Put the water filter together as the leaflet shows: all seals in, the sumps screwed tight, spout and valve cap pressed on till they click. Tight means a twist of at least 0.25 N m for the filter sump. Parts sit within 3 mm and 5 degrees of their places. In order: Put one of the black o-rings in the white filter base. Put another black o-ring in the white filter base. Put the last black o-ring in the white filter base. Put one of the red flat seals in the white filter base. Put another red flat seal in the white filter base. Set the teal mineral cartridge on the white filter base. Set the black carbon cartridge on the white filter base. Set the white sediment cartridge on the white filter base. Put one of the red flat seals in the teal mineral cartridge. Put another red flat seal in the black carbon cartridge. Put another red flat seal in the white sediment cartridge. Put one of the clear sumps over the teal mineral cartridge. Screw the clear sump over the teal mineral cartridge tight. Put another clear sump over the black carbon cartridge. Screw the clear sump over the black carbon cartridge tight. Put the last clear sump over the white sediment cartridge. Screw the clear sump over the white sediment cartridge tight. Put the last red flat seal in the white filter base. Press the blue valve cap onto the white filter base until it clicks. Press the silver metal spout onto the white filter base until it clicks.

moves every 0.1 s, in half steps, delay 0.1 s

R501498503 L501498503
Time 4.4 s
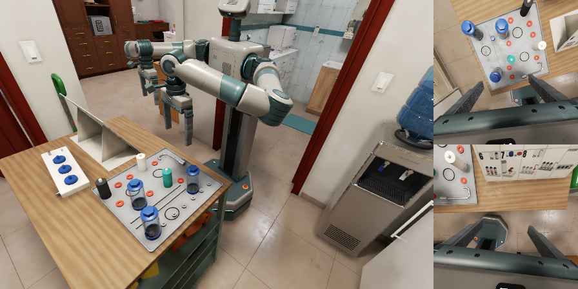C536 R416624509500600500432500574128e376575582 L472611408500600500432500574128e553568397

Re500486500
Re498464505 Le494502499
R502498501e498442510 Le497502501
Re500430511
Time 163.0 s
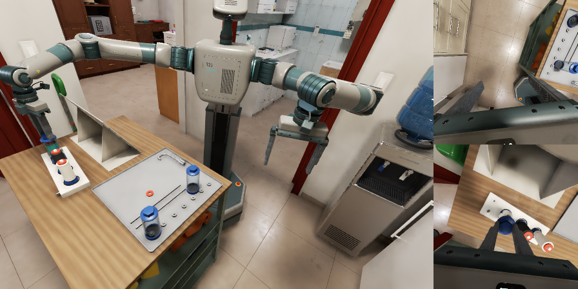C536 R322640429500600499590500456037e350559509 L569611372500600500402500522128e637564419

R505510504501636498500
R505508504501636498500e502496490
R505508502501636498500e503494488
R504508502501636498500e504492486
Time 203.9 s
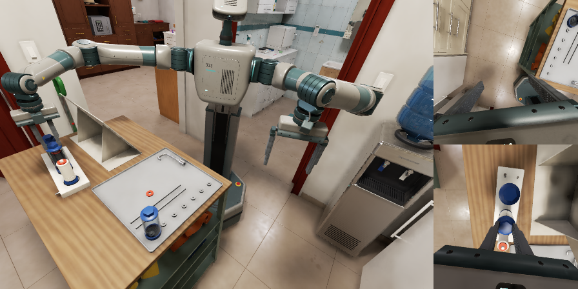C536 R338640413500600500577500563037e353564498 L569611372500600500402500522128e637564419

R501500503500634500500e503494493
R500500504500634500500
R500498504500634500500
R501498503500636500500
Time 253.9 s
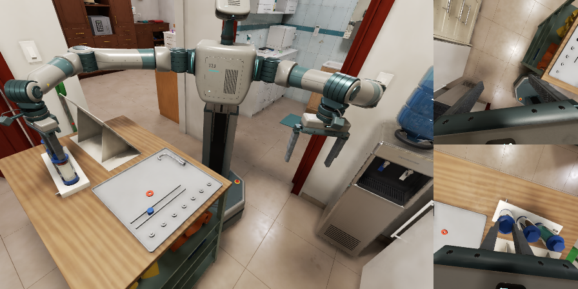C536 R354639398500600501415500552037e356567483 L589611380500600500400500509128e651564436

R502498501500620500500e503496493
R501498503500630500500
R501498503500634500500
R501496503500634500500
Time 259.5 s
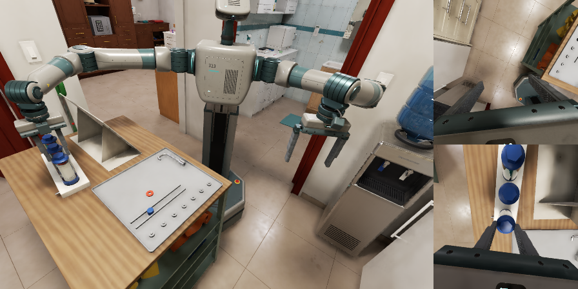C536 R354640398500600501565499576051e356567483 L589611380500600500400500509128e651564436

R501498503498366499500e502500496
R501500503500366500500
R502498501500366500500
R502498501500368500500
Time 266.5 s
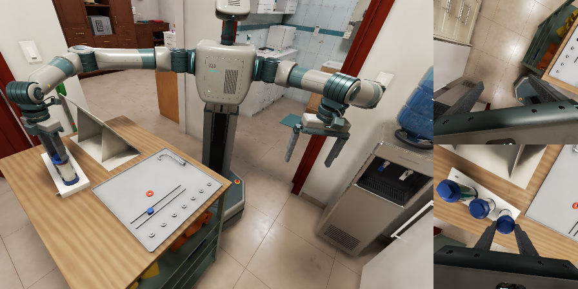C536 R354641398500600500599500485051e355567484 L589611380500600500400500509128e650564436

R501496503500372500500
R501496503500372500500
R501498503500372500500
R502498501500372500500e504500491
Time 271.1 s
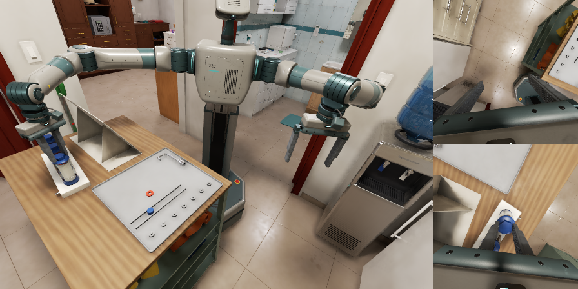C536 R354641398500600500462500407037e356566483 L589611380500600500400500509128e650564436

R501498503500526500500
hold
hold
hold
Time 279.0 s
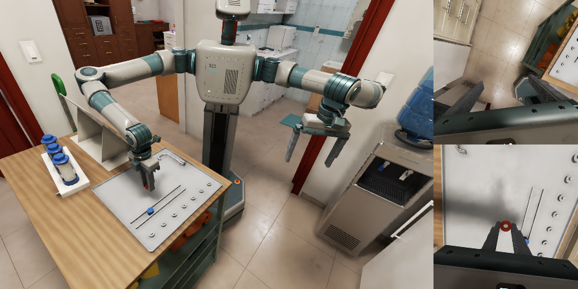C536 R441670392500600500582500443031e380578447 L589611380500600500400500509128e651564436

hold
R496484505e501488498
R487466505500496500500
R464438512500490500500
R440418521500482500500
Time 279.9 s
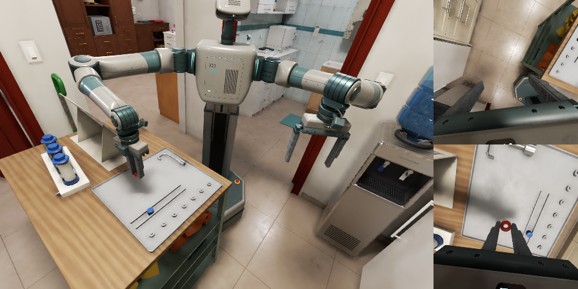C536 R428653396500600499589499454031e370569457 L589611381500600500400500509128e651564436

R412400535502472501500e457460571
R406404534502470501500e462460570
R398416537502470501500
R391426538500470500500
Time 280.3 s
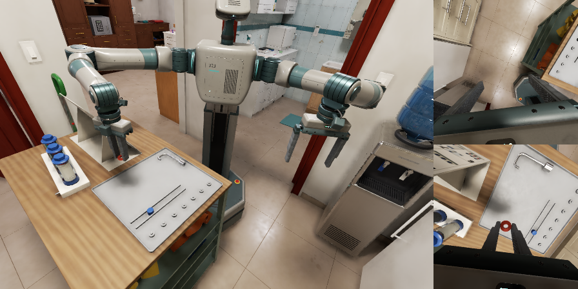C536 R411634402500600499596500472031e361561474 L589611380500600500400500509128e651564436

R383442541500470500500
R377454543502470501500
R376472547502470501500
R376484547502470501500
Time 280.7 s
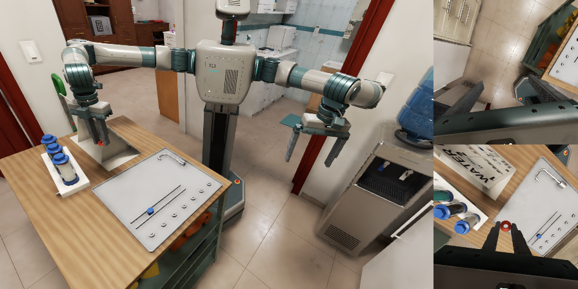C536 R391624408501600500599499490031e354561488 L589611381500600500400500509128e650564436

R375492549499472502500
R375496549499472502500
R373498548499472502500
R373500548501472503500e490506557
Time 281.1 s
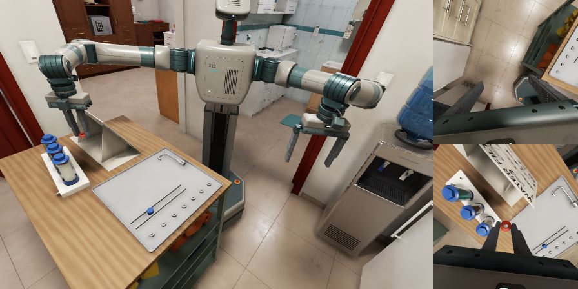C536 R369623416501600500600499507031e351564501 L589611380500600500400500509128e650564436

R373504548501472503500
R375508549499472502500
R375514549499472502500
R374520551499472502500
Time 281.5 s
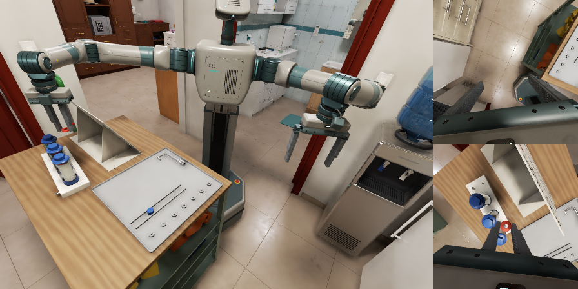C536 R350624423501600500598499522031e349565508 L589611380500600500400500509128e650564436

R376526547501472503500
R377530545499472502500
R381536545501470503500
R383542546499470502500
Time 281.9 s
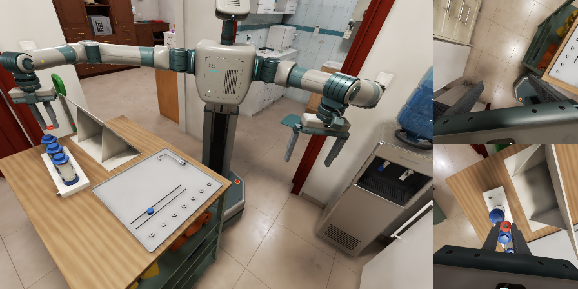C536 R328628430501600500593499538031e349567513 L589611381500600500400500509128e650564436

R395560543499472502500
R409580536499476502500
R434604525
R458616516e500516471
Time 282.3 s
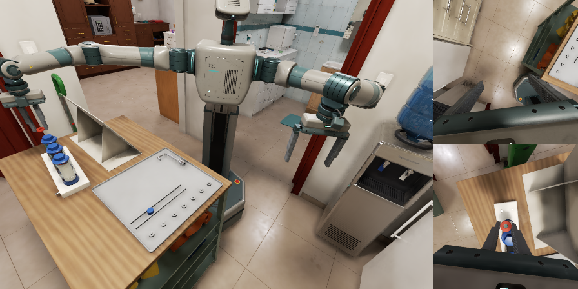C536 R307641438502600500584498554031e349569511 L589611381500600500400500509128e650564436

R480614506
R493604501
R500584500
R502564501
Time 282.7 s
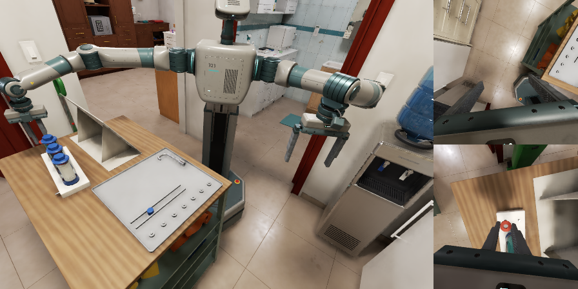C536 R303658439501600501583499555031e349572508 L589611380500600500400500509128e650564436

R502538501
R504518502
R502504501
hold
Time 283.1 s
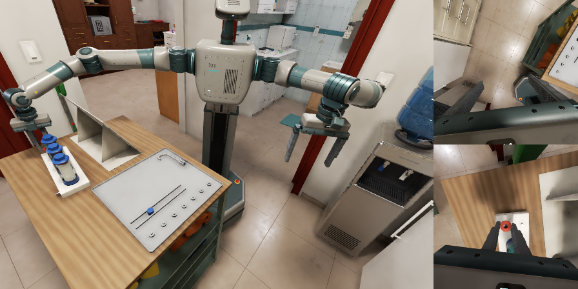C536 R303667439501600500584499555031e350574506 L589611380500600500400500509128e650564436

hold
hold
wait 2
R506496501
hold
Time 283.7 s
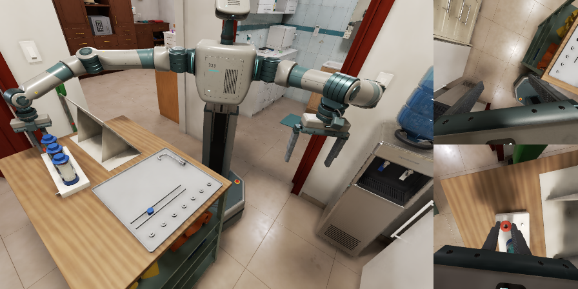C536 R303667439501600500584499555031e350574506 L589611380500600500400500509128e650564436

hold
hold
R508496497
R513498491
R513504491
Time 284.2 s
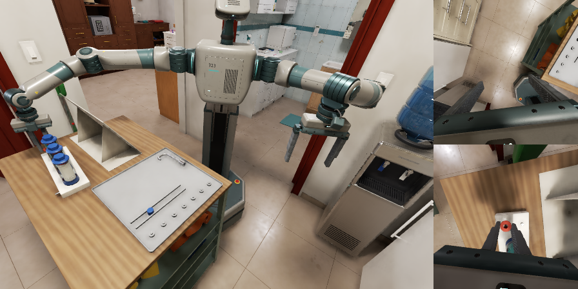C536 R303667439501600500584499555031e350574506 L589611380500600500400500509128e650564436

R510510493
R504516500
R504520502
R501524503
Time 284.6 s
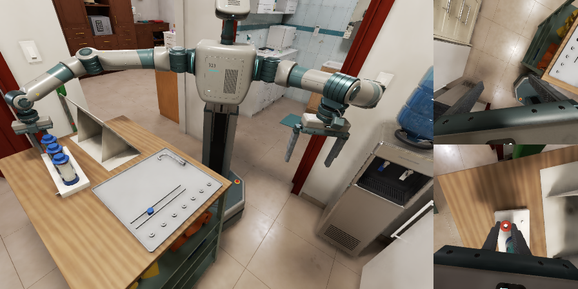C536 R305669437501600500583499555031e350575505 L589611380500600500400500509128e650564436

R504528502
R504522502
R504512502
R504504502499498502500
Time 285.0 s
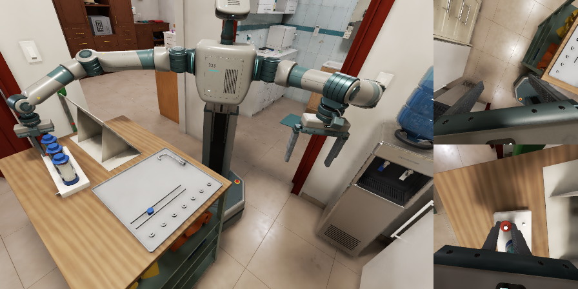C536 R304674437501600500584499555031e350576503 L589611380500600500400500509128e650564436

hold
hold
hold
R504496502500500500515
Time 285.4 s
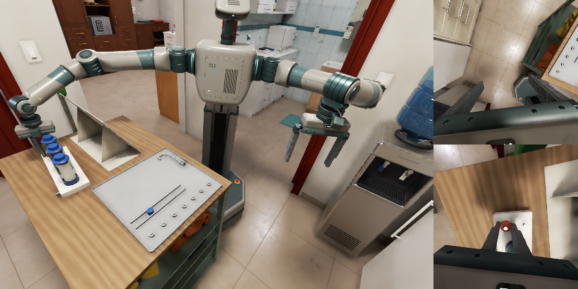C536 R304674437500600500583500556031e350576503 L589611381500600500400500509128e650564436

R504496502500500500513
R503496503
hold
R501494503
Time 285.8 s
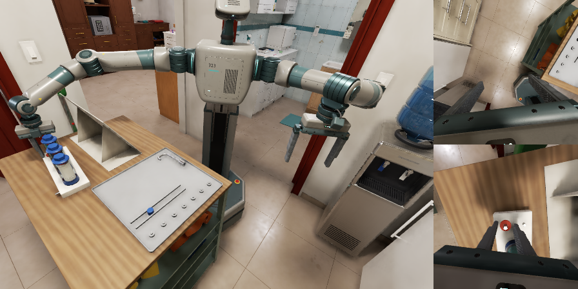C536 R305674437500600500583500556044e350576503 L589611380500600500400500509128e650564436

R502480501
R502458501
R502422501
R500390500
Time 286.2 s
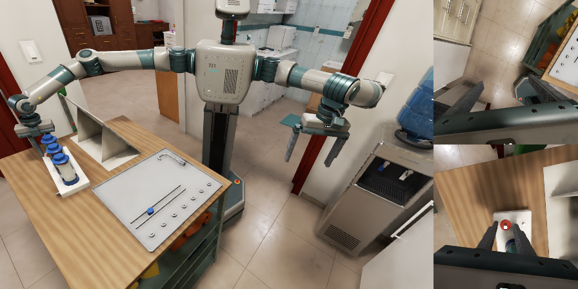C536 R305672437500600500583500556044e350576504 L589611380500600500400500509128e650564436

R503368499
R505358498
R516360490
R530366478
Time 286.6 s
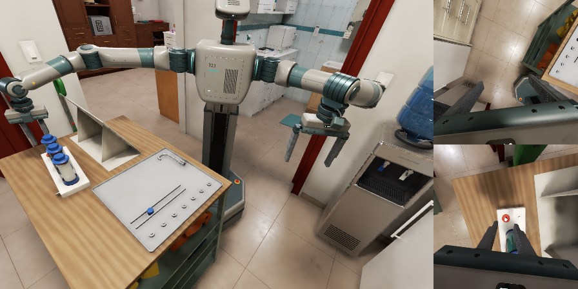C536 R305652437500600500583500556044e349571509 L589611381500600500400500509128e650564436

R557388462e505472480
R581412447e504472471
R601442436
R613466430
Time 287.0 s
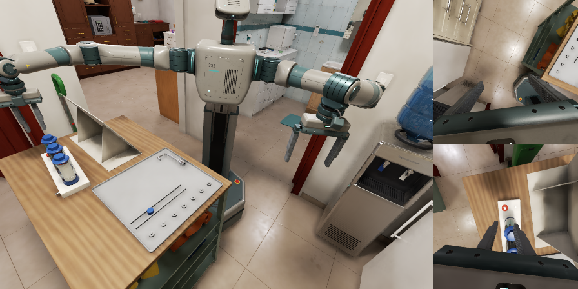C536 R312632431500600500583500556044e349566509 L589611381500600500400500509128e650564436

R617484425501498498500
R617490421501498498503
R618492417
R618492417500498500496
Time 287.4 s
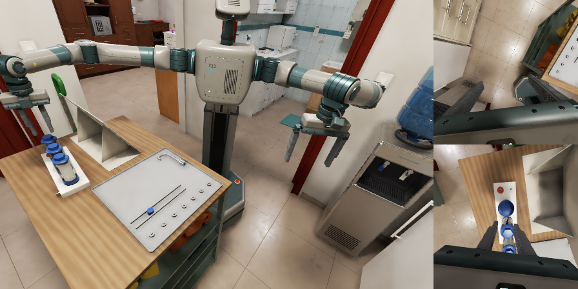C536 R334628417500600500583500556047e351564499 L589611380500600500400500509128e650564436

R619492420
R619494422e525484421
R621500425
R623508426499498497500
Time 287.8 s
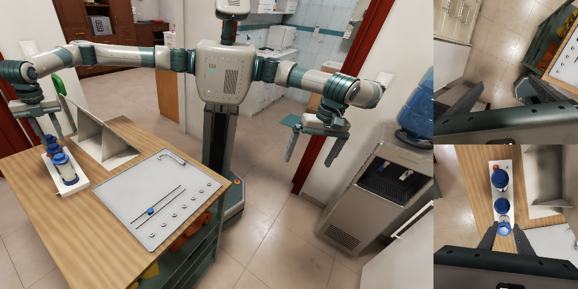C536 R354627403499600501582500557043e355562487 L589611380500600500400500509128e650564436

R624518433
R622528439499498497503
R622538448
R622544454498500499495e537508427
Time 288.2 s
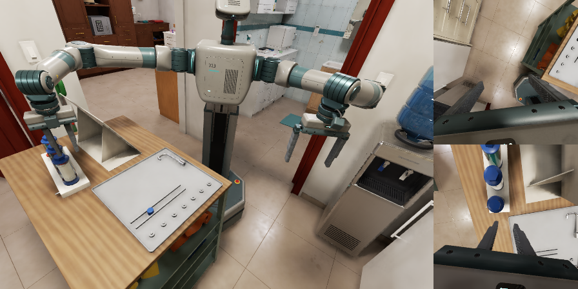C536 R373630392500600501582500557046e359562477 L589611380500600500400500509128e650564436

R624552459e540512426
R622554463500498500500e544512428
R621558465
R620560466
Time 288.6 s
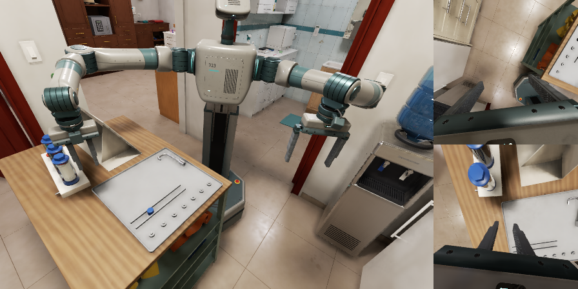C536 R394639385500600501582500558041e365563465 L589610380500600500400500509128e651564436

R619564464
R619566464498498499500
R620566462498498499503
R619564464e574532424
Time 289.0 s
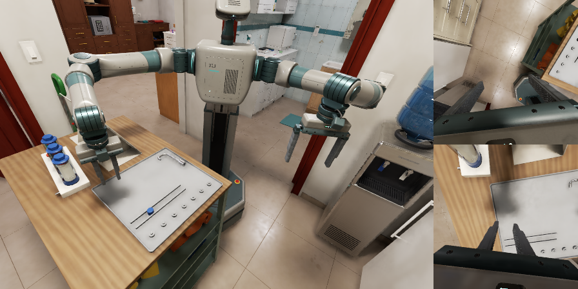C536 R414650378500600501581500558041e374568452 L589611380500600500400500509128e651564436

R619562464498500499496
R617562465
R609560468498498499500
R596556473
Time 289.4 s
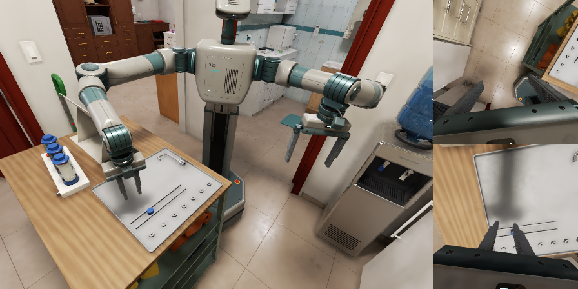C536 R435661372500600501581500559040e387573440 L589611380500600500400500509128e651564436

R565550481
R537546490
R514532498
R504520502
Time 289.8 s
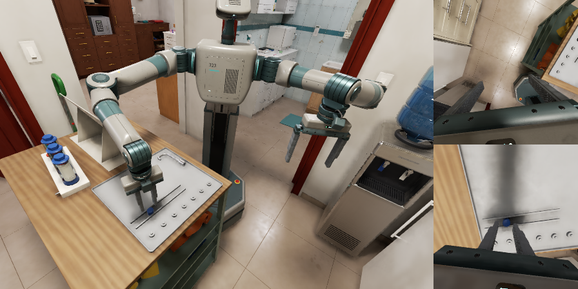C536 R448671368500600501580500560040e398579433 L589611380500600500400500509128e651564436

hold
hold
hold
hold
hold
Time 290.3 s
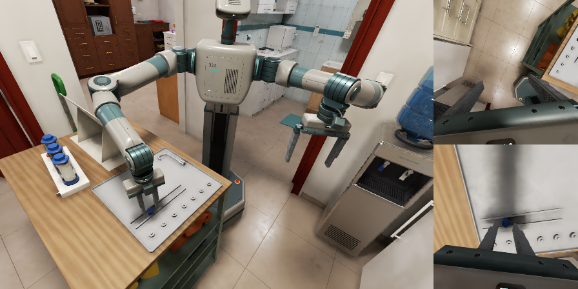C536 R449673368500600500580500560040e398581433 L589611380500600500400500509128e651564436

R497498503
R496498505
hold
hold
hold
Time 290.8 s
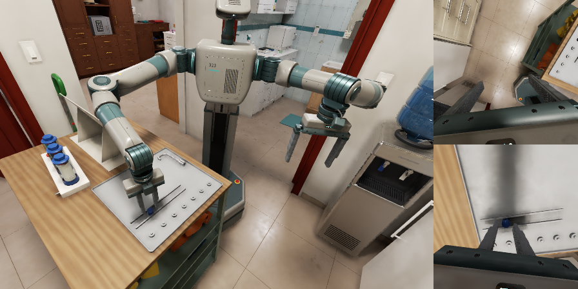C536 R448673368500600500580500560040e398581433 L589611380500600500400500509128e651564436

R498508504
R499516506
R499526508
R499526506
R500522504
